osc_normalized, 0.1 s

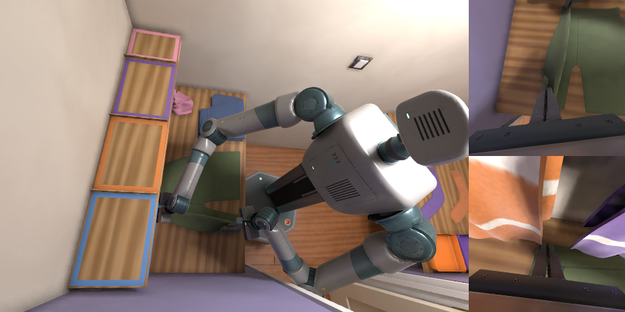R 728 -283 49, 50 -26 -82, -50 -87 -3, 5. L 432 -25 127, 35 -13 -93, -34 -94 0, 4. Base. Camera 611 -71 1202, -32 -21 -92, -85 50 17

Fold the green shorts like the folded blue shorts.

[0.000, 0.004, 0.001, 0.000, 0.000, 0.000, 1.00, 0.000, 0.004, 0.000, 0.000, 0.000, 0.000, 0.99, -0.054, -0.084, 0.002]
